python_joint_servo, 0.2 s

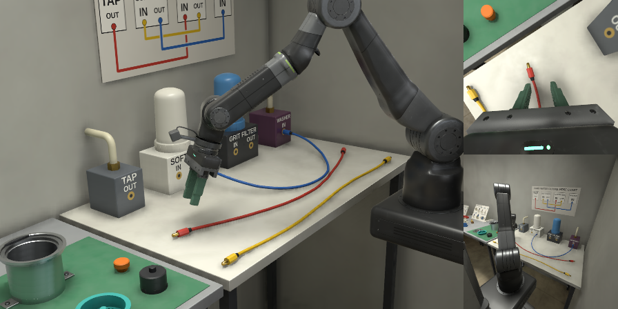R joints -52 47 76 7 37 -19, 479 465 86, 14 31 -94, 92 -40 1, 39. Torso joints 480. Camera -518 1388 640, 65 -70 -31, -74 -67 -3
arm.servo_j([-0.912, 0.814, 1.335, 0.127, 0.654, -0.334])
arm.gripper.move(0.039)
torso.move(0.480)

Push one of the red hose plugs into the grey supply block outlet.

arm.servo_j([-0.929, 0.854, 1.293, 0.219, 0.679, -0.542])
arm.gripper.move(0.040)
